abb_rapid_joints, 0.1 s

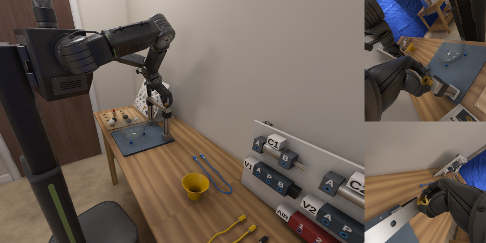R joints 108 10 -136 98 90 -81 160, 494 -129 228, 0 0 -100, 21 -98 0, 16, tips 13 26 103, 20 55 105, 4 54 105, -8 36 47, -18 35 43. L joints 83 24 -101 60 130 -76 -98, 546 97 227, 0 -1 -100, 55 84 -1, 16, tips 7 -26 103, 20 -54 105, 7 -56 105, -9 -36 47, -18 -35 42. Torso joints 851. Base. Camera -139 -853 590, 65 62 -44, 69 -72 2
T_ROB_R: MoveAbsJ [108.1,9.8,-135.6,97.8,90.0,-80.9,159.8], vmax, fine, tool0;
T_ROB_R: g_MoveTo 15.8;
T_ROB_R: Set_thumb [13.0,26.4,103.4];
T_ROB_R: Set_index [20.2,55.4,104.8];
T_ROB_R: Set_middle [4.3,54.1,105.0];
T_ROB_R: Set_ring [-8.3,35.5,46.8];
T_ROB_R: Set_little [-18.1,34.8,42.8];
T_ROB_L: MoveAbsJ [83.1,24.5,-101.1,59.6,130.0,-76.0,-97.8], vmax, fine, tool0;
T_ROB_L: g_MoveTo 16.3;
T_ROB_L: Set_thumb [6.8,-26.1,103.2];
T_ROB_L: Set_index [19.7,-54.2,104.6];
T_ROB_L: Set_middle [6.5,-55.8,104.9];
T_ROB_L: Set_ring [-8.8,-35.7,46.8];
T_ROB_L: Set_little [-18.4,-35.3,42.4];
Set_torso [850.8];
Set_base [0.0,0.0,0.0];

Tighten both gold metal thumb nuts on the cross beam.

T_ROB_R: MoveAbsJ [108.1,9.2,-135.7,96.5,92.7,-81.7,160.8], vmax, fine, tool0;
T_ROB_R: g_MoveTo 0.5;
T_ROB_R: Set_thumb [16.6,55.1,89.9];
T_ROB_R: Set_index [17.9,37.5,98.5];
T_ROB_R: Set_middle [4.4,37.4,96.5];
T_ROB_R: Set_ring [-8.4,35.7,46.5];
T_ROB_R: Set_little [-17.5,34.0,43.4];
T_ROB_L: MoveAbsJ [83.3,23.6,-101.3,58.7,129.7,-77.9,-99.6], vmax, fine, tool0;
T_ROB_L: g_MoveTo 1.0;
T_ROB_L: Set_thumb [15.2,-54.1,91.2];
T_ROB_L: Set_index [17.8,-40.3,99.6];
T_ROB_L: Set_middle [4.9,-39.1,97.6];
T_ROB_L: Set_ring [-8.9,-35.9,46.6];
T_ROB_L: Set_little [-17.8,-34.6,43.0];
